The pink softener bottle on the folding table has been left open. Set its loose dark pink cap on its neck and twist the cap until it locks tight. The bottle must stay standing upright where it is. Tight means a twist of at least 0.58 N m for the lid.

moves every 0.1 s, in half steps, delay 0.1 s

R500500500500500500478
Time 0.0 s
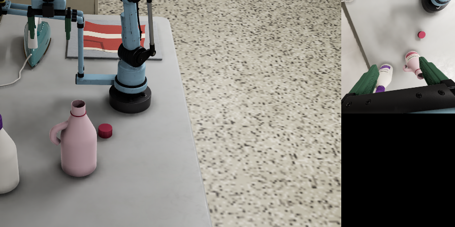C536 R431715632500600500599500510094

R511514502500490500500
R531538504500476500500
R553564508500466500500
R564582510500462500500
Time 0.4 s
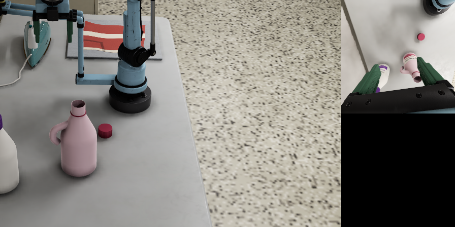C536 R435719632500600500598500520078

R571592511500460500500
R571594511501460499500
R571594511501460499500
R567594513501462499500
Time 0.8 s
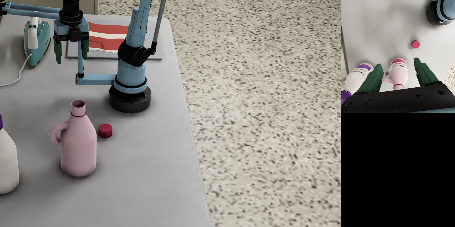C536 R448737634500600500589500545072

R566598511499462499500
R561600510499462499500
R560602509500460500500
R556602507501460499500
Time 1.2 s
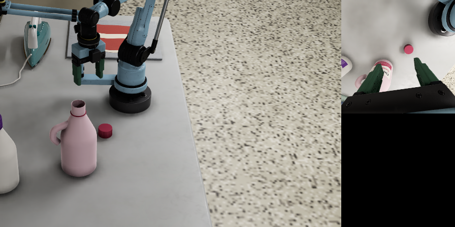C536 R462759637499600500573501569072

R551604509501462499500
R547608508499462499500
R538606505500462500500
R529602504500460500500
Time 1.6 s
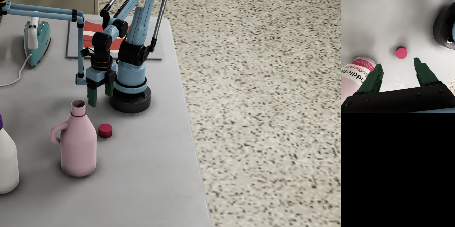C536 R471780638500600500552500585072

R519586503501464499500
R510566504499470499500
R504540501499480499500
hold
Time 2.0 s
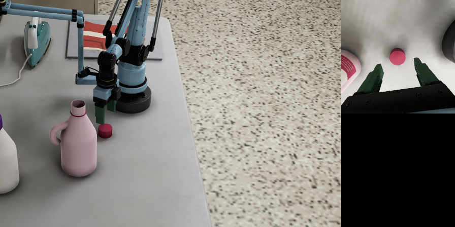C536 R474793639500600500535500594072

hold
R500500500
hold
hold
R499520499
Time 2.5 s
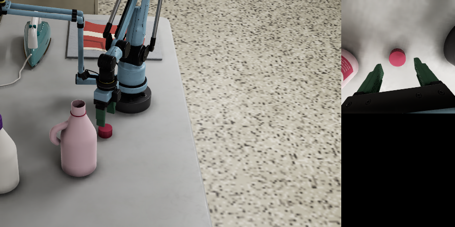C536 R474794639500600500533500594072

R499542499
R499562499
R499568499500500500488
R499558499
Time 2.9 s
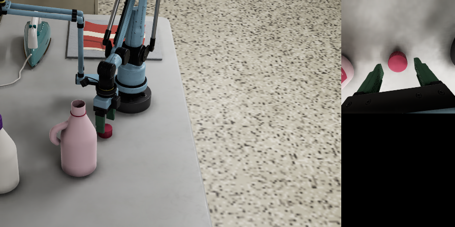C536 R473803639500600500533500594072

R500540500
R500520500
hold
hold
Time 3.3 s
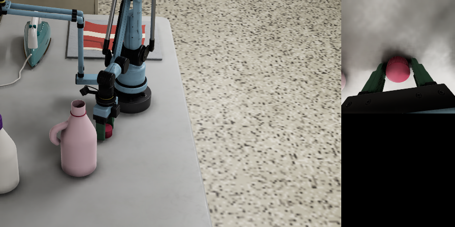C536 R473810639500600500533500594060

R499500501501500501460
R500500500501500501460
R500500500500500500460
R500500500500500500490
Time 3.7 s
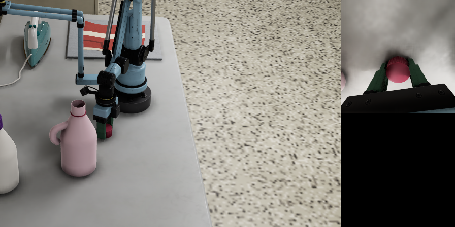C536 R473810639500600500533500594047

R500500500500500500490
R500500500500500500490
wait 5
R500470500500494500500
R501438499500486500500
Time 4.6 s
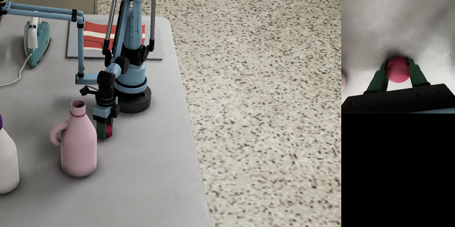C536 R473810639500600500533500594047

R500412497500482500500
R498404493500482500500
R494398489500482500500
R495392485500482500500
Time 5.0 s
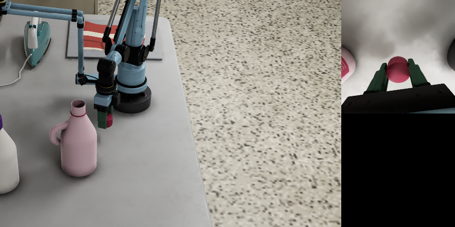C536 R473795638500600500524500597047

R492390479500482500500
R492390473500480500500
R487394467500480500500
R485396460500480500500
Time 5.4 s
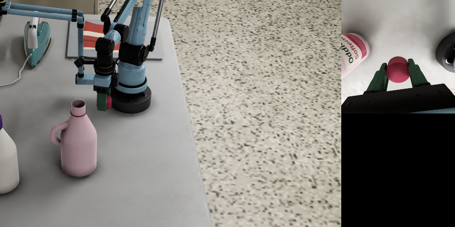C536 R472774634500600500511500599047

R482400451500482500500
R479404446500482500500
R476410435499480499500
R473416426497480500500
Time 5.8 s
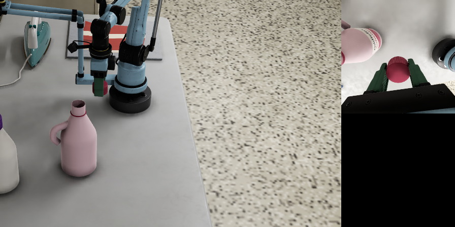C536 R469755626500600501499499600047

R470428418499480501500
R468440411499482501500
R466456409500482500500
R466468409499482499500
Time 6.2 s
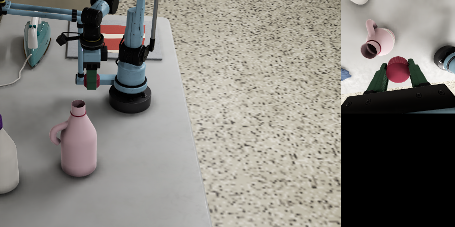C536 R463740611500600501486499599047

R471482422500482500500
R479492440499486501500
R489498465499492501500
hold
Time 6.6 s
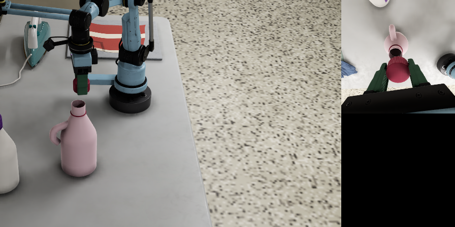C536 R458736596500600501475499597047

hold
hold
R496526504
R492550506
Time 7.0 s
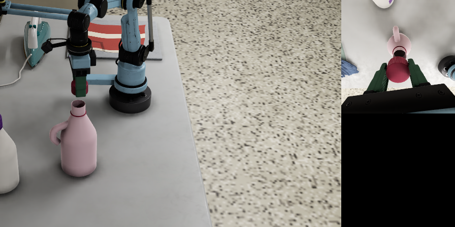C536 R457736594500600500474500596047

R492558506
R497546503
R499526501
R500510500
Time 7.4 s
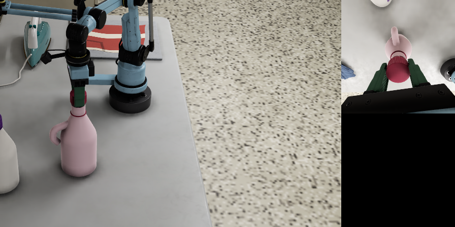C536 R456746595500600500474500597047

hold
hold
R500502500
R499504501
R499506501
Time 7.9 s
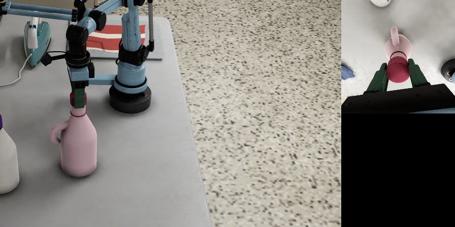C536 R456747595500600500474500597047

R499508501
R500512500
R500512500
R500512500
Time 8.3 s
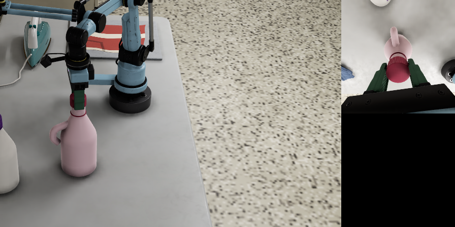C536 R456749595500600500474500597047

R500512500
R500514500
R500514500
R500512500
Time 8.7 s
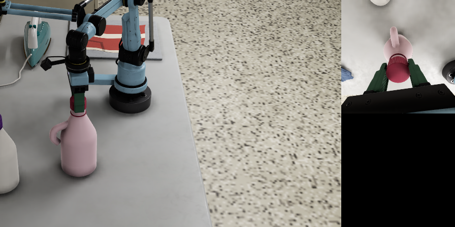C536 R456751595500600500474500597047

R500512500
R500512500
R500514500
R500510500
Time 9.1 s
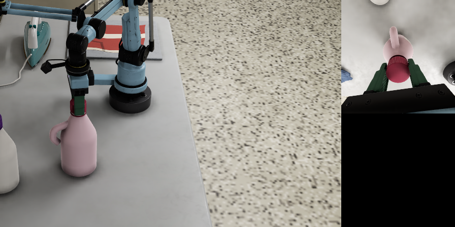C536 R456753595500600500474500597047

R500500500
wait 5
R500502500500536500500
R500504500500574500500
R500506500500610500500
